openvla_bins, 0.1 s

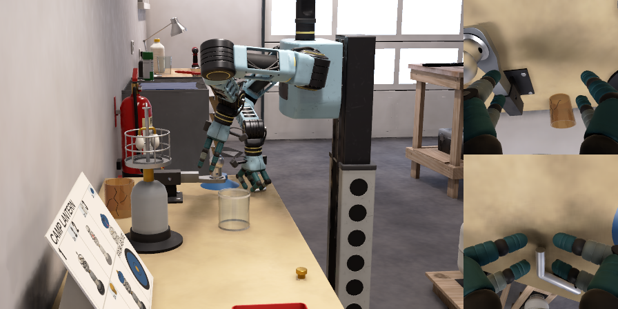R 74 130 2198, 1 98 22, -55 -18 82, 25, tips 19 -21 109, 19 20 109, -19 21 109, -19 -20 109. L -75 23 2008, -34 91 22, -6 22 -97, 99, tips 19 58 131, 19 -57 131, -19 -57 132, -19 57 131. Base. Camera 614, 0 -98 -22

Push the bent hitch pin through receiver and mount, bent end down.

128 129 128 128 128 128 58 128 128 128 128 128 128 128 128 128 128 128 128 128 128 128 128 128 128 225 128 128 128 128 128 128 128 128 128 128 128 128 128 128 128
